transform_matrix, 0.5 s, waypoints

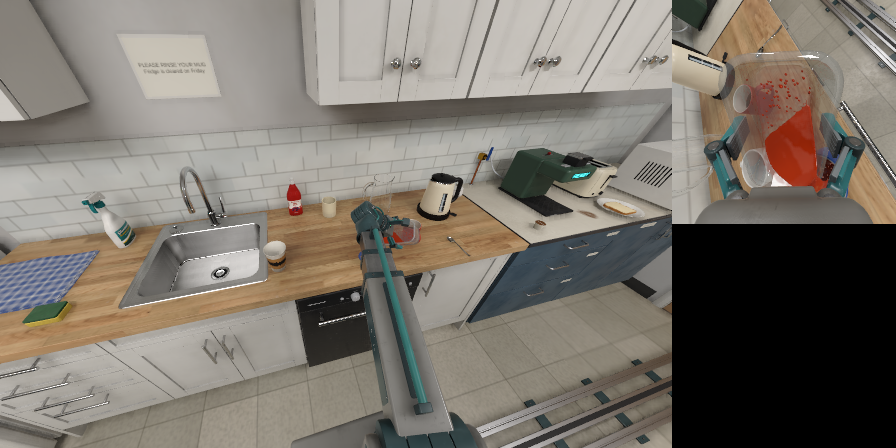R 631 -267 163, 10 -75 -65, -78 35 -52, 88. Camera 39 149 748, 76 -20 -61, -25 -97 0
matrix: -0.616 -0.781 0.098 0.631 -0.559 0.347 -0.753 -0.267 0.555 -0.519 -0.651 0.163; gripper: 0.088

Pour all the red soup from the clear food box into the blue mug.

matrix: -0.629 -0.770 0.110 0.631 -0.478 0.271 -0.835 -0.260 0.613 -0.578 -0.539 0.168; gripper: 0.067
